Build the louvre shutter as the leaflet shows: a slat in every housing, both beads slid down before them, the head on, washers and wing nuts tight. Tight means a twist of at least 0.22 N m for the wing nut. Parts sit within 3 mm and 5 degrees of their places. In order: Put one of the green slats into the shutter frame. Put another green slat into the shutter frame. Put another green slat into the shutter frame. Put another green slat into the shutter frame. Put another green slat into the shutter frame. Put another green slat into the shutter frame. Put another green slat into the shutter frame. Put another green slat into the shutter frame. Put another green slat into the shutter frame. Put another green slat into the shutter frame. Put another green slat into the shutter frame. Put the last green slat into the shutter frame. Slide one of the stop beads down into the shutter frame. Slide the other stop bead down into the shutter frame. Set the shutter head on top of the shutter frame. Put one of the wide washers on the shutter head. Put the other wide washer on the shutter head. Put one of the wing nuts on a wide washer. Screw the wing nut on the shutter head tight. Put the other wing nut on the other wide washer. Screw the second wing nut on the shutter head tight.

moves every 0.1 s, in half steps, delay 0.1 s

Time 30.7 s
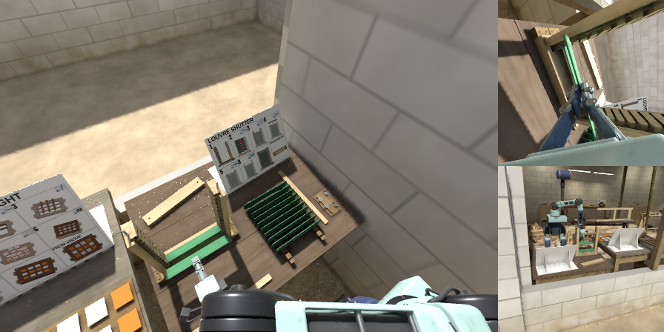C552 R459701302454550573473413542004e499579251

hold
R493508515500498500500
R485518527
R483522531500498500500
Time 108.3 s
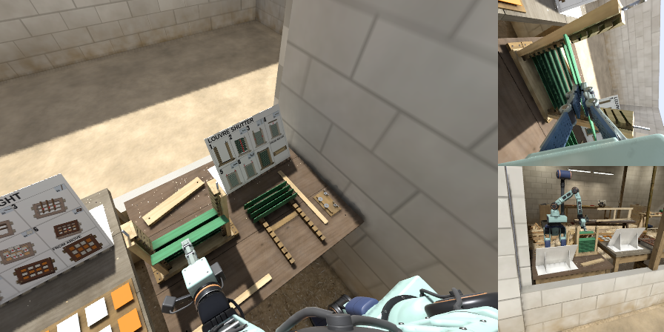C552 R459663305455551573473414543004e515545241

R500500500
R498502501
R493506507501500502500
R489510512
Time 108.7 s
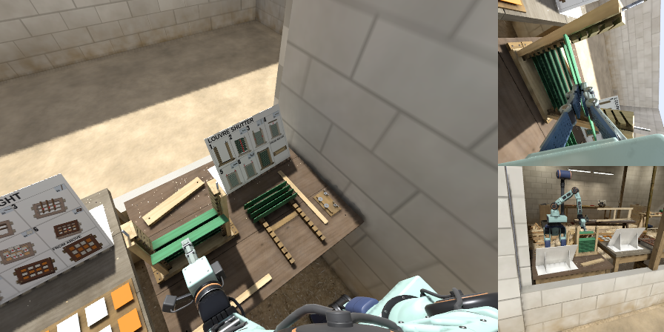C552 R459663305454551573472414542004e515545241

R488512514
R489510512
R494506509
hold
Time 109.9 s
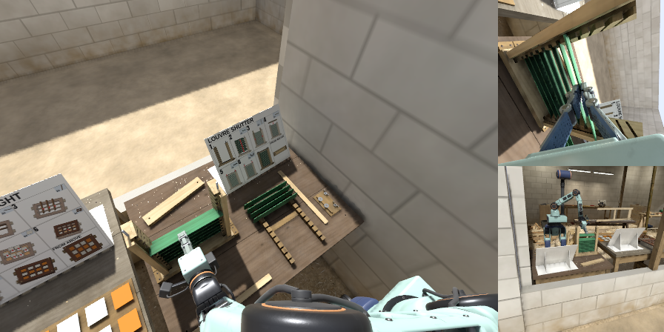C552 R453669313454550573473413542004e510551245

R482522530
R486518525
R493512515500500500500
hold
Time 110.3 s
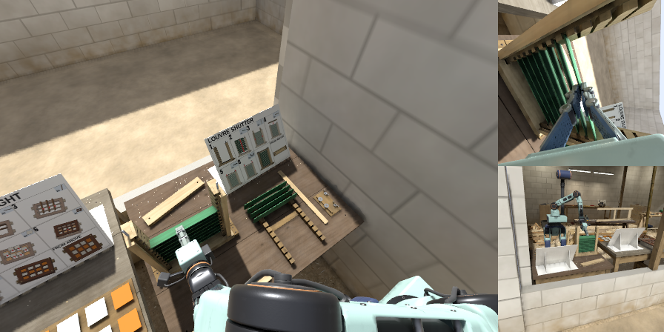C552 R449673319453550573473413542004e507556249

hold
R503502500500500500514
R503502500500500500506
hold
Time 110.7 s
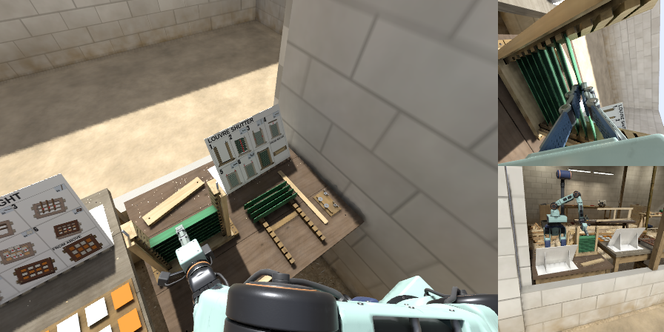C552 R450673319453549573473413541010e507557249

hold
R502496496
R516484477
R536474460498500497500
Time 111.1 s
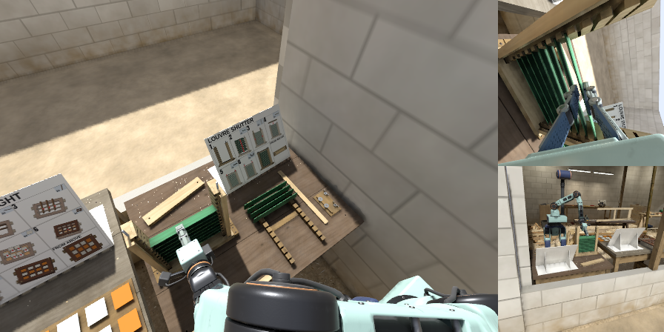C552 R450673318453549573473413541012e507556249

R563492475488502489500
R582520506480504482500e526460523
R588540529475506478500e521472541
R588548536473504475500e517478556
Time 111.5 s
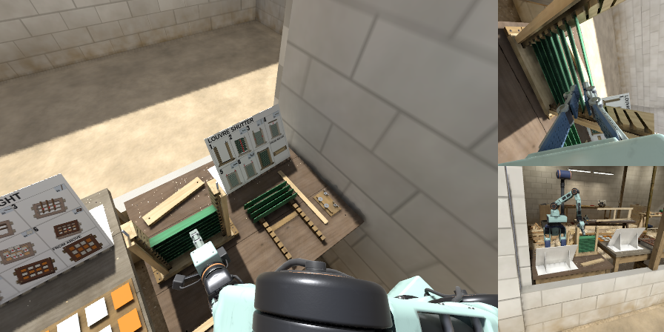C552 R464673315459561568466421550012e512548250

R588552539472504473500
R586550540473504475500
R586550540471504476500
R584546544472504478500
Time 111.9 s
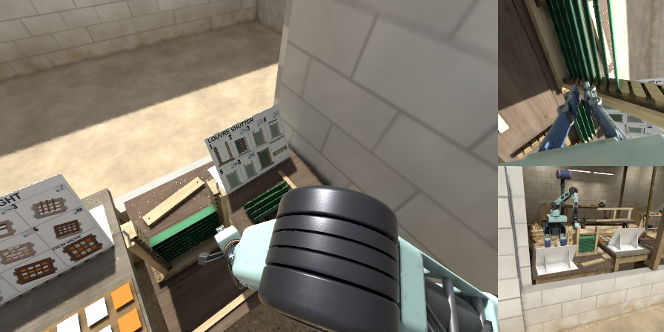C552 R483684323473579555455440566012e516545263

R583544549474504479500
R580544552472502481500
R577542554473502482500
R576540560474500484500
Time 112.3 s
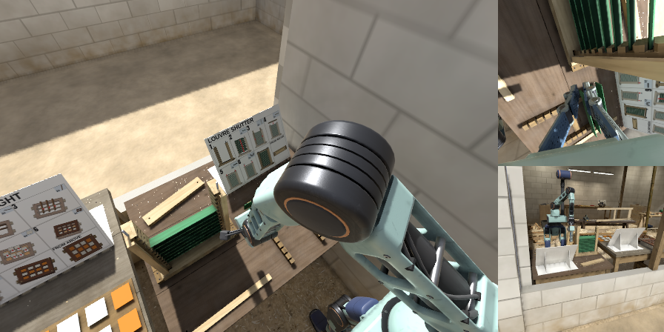C552 R501694333487592537450462578012e521546282

R571536567475500486500
R569534571476500490500
R563532573477500492500
R564530578477500492500
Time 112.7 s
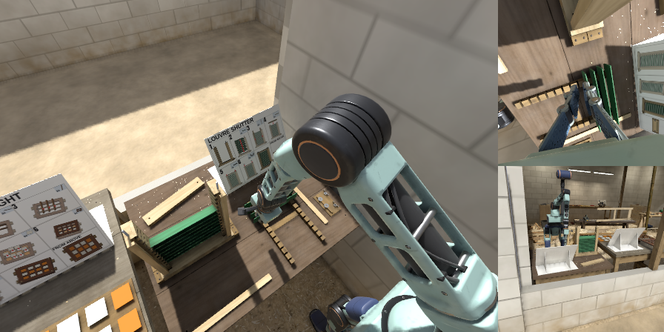C552 R517702347496598519447482583012e530551301

R562530579477498492500
R559530574478498493500
R544534552485500496500
R527536532492500499500
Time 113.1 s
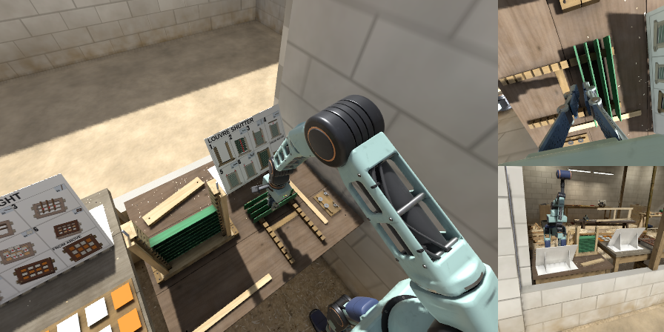C552 R530709363501600502446499584012e538562317

R510524515497500500500
hold
R499500498
hold
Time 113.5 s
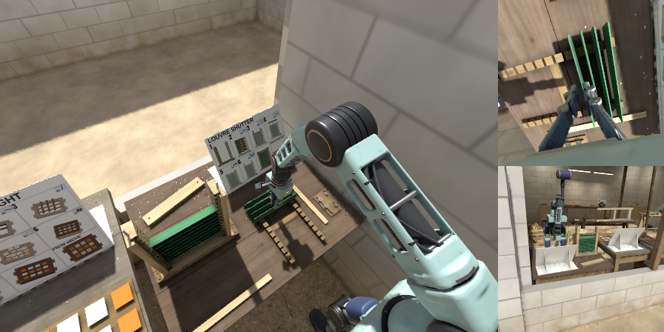C552 R533713366501600499446501584012e541568321

R499502498
R496514501
R493528500501500502500
R494534499
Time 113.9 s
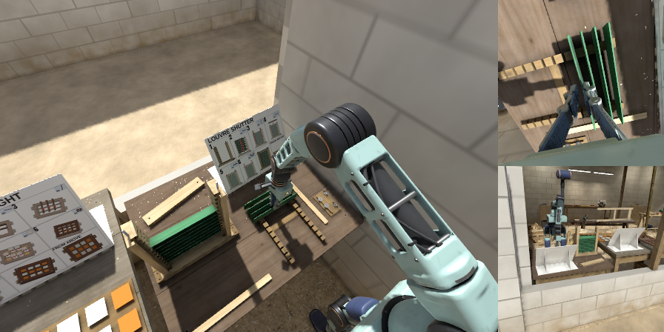C552 R532715366501600500446501584012e540569322

R497530500
R500522500
R500516500
hold
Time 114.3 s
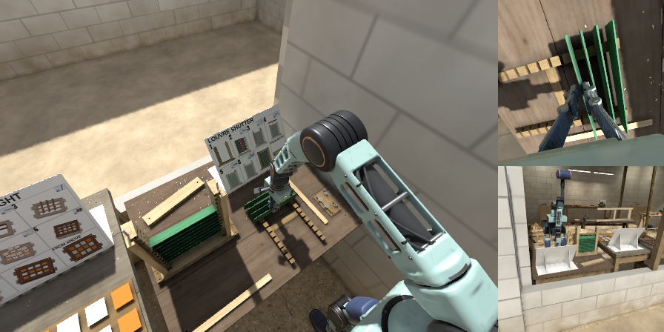C552 R532721366501600500446501584012e540574323

R500502500
R500500500500500500488
hold
hold
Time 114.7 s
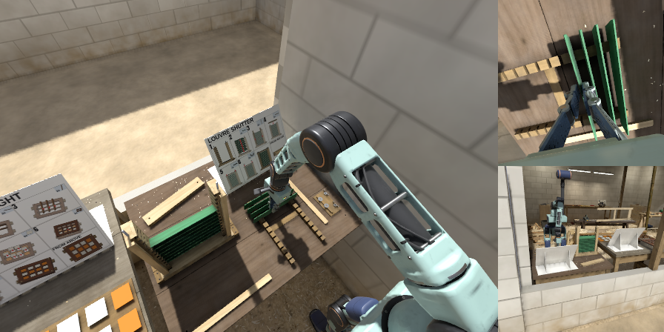C552 R531721366501600500446500584006e540575324

hold
R500494500
R500468500
R500438500
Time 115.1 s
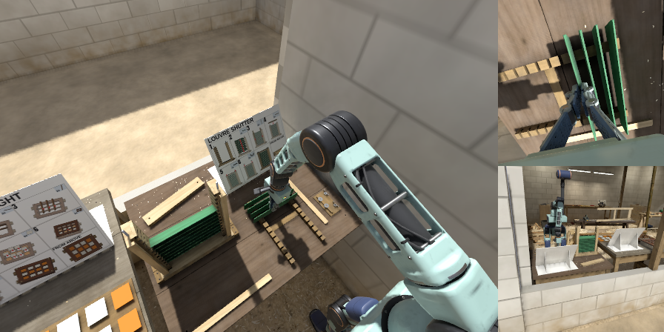C552 R531720366501600500446500584004e540575323

R500424500
R500430500
R501458502
R502488499
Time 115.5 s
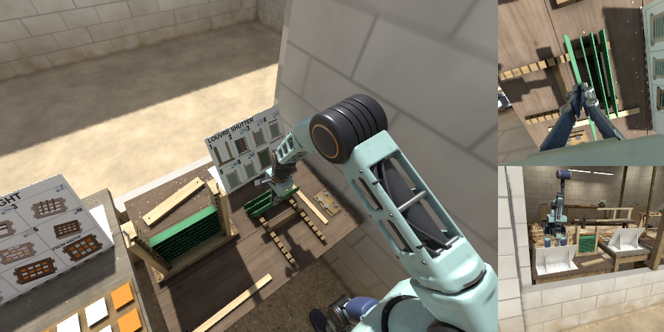C552 R531705366500600500446500584004e541563319

hold
hold
R481486479505498504500
R460472457513496508500
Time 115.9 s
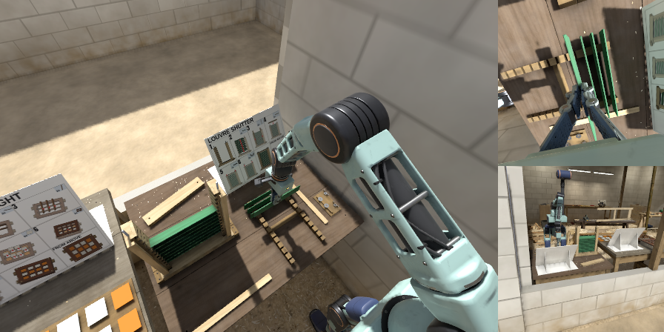C552 R531705365500600500446500584004e541562318

R448462443517496510500
R445462438518496512500
R441458436519496513500
R438456431519496513500
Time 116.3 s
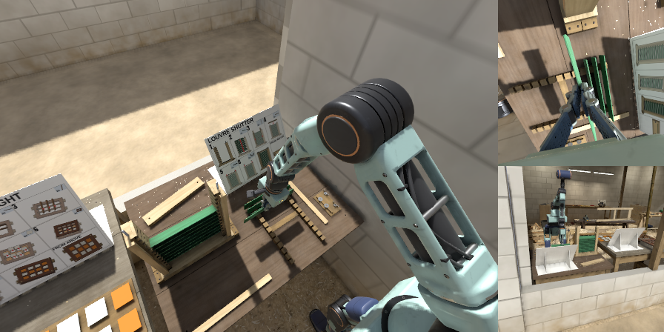C552 R520697353492599514444484581004e540551310

R436454430519496513500
R438456431521498512500
R436454432522498514500
R433452432522498514500e477470426
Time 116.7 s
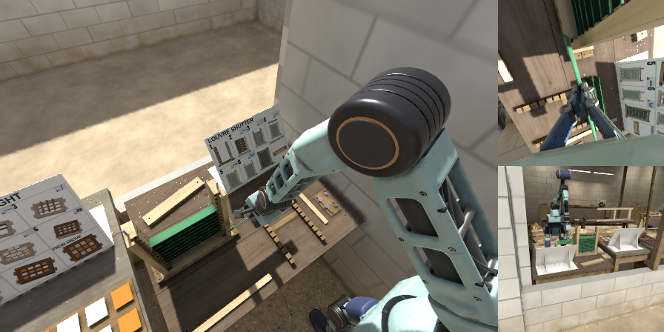C552 R506687339482594529445466576004e537540297

R434452434521498517500e476474419
R434452434521498517500e475480418
R435452435524498517500e477484418
R434452436524500517500e477490418
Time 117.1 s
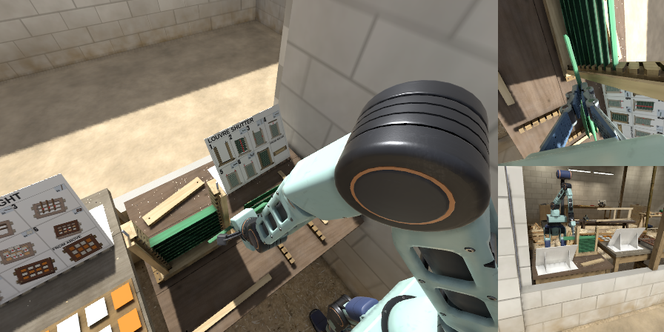C552 R491677325471585544449448568004e532534280

R432450438524502517500e478494420
R433448442525504519500e480500426
R431446443525504522500e481506430
R430446444525504522500e480512433
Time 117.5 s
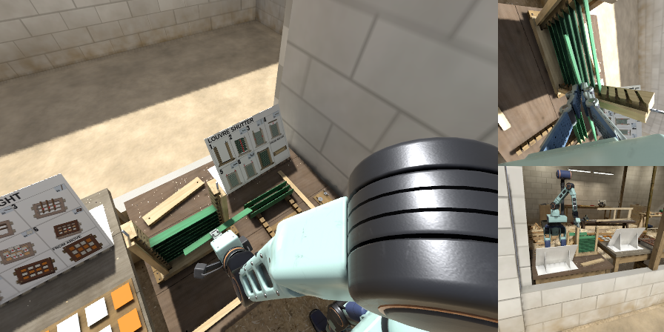C552 R476665312462571560458429557004e528532263

R430450449525504522500
R435456455524504520500
R447480483515502514500
R464506511507500507500
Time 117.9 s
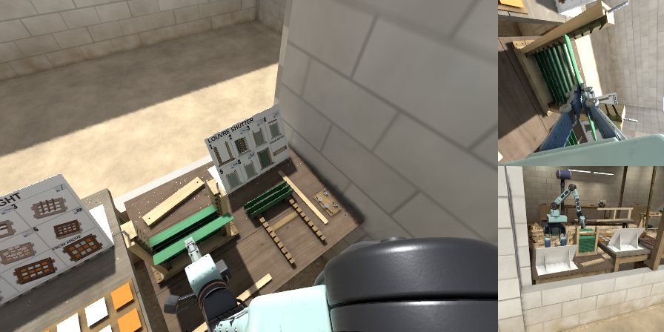C552 R462655302455553572471415545004e523535250

R481512518
hold
R500498500
hold
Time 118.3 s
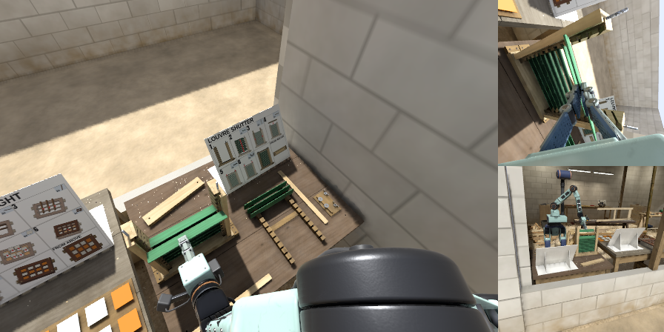C552 R458657304454551573472414543004e520539250

R500502503
R497506507503502500500
R492512513
R488514518
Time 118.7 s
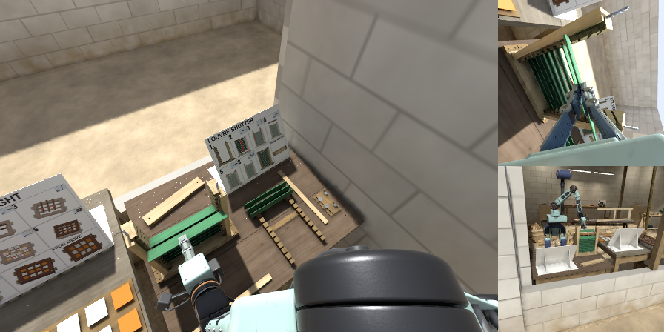C552 R458657305455550574473413542004e519539250

R488514521
R489514520
R488512518
R487514519
